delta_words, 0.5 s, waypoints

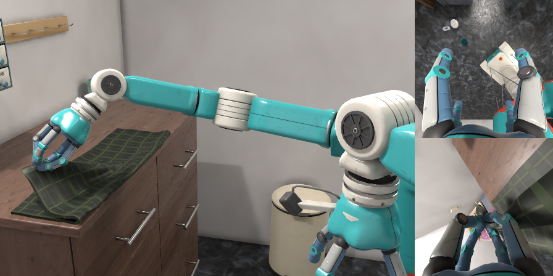R -344 354 813, -62 66 -42, 78 47 -42, 3, tips 0 -7 120, 11 0 122, 0 9 122, -3 0 119. L 186 363 446, 0 100 0, -51 0 86, 126, tips 0 73 123, 73 0 123, 0 -73 123, -73 0 123. Camera 1249, 0 35 94, 100 0 0

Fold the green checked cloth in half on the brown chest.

R left 3 down 48 near 11 tipnear 1 ccw 6 tipright 1 close 3t500522482i463500466m500464466r529500471
